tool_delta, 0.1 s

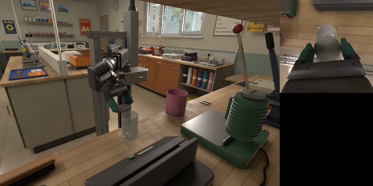R -69 277 572, 49 76 -42, -65 0 -76, 77. Camera 414, 1 36 93, 100 -2 0

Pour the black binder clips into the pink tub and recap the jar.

R520500522500496500490
